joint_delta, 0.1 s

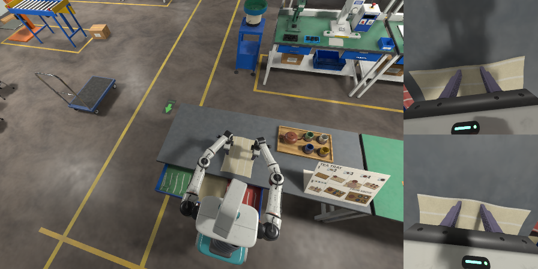R joints 89 8 -96 36 -83 84 -61, 633 -126 820, 0 5 -100, -100 1 0, 57. L joints 91 1 -104 28 -75 83 -64, 634 93 821, -1 -5 -100, 100 -1 0, 56. Torso joints 283. Base. Camera -78 20 2284, 48 20 -85, 26 -96 -8

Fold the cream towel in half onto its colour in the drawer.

R499502500505500499503500 L500503500507500498504500 B500500500
